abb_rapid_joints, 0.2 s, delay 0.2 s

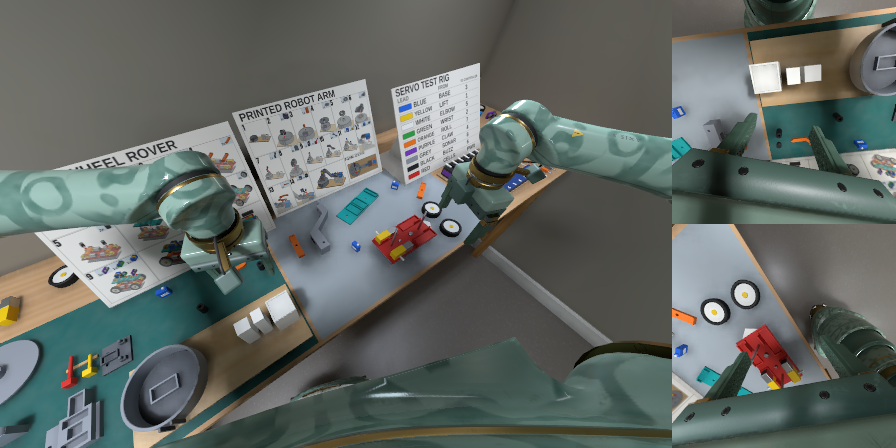R joints 81 77 -80 122 -129 106 101, 379 -357 143, 0 0 -100, -100 0 0, 97. L joints 97 33 -97 124 -124 101 -120, 356 99 147, 0 0 -100, 0 100 0, 73. Torso joints 355. Base. Camera 133 -16 535, 60 -15 -78, -24 -97 0
T_ROB_R: MoveAbsJ [81.4,77.2,-80.3,121.9,-128.8,106.4,101.0], vmax, fine, tool0;
T_ROB_R: g_MoveTo 97.3;
T_ROB_L: MoveAbsJ [97.0,32.7,-96.9,124.4,-124.2,101.4,-119.7], vmax, fine, tool0;
T_ROB_L: g_MoveTo 72.8;
Set_torso [354.7];
Set_base [0.0,0.0,0.0];

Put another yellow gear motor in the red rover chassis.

T_ROB_R: MoveAbsJ [81.3,77.3,-80.3,121.7,-128.7,106.2,100.7], vmax, fine, tool0;
T_ROB_L: MoveAbsJ [97.1,32.3,-96.9,124.2,-124.2,101.5,-119.7], vmax, fine, tool0;
Set_base [0.8,59.1,-2.5];
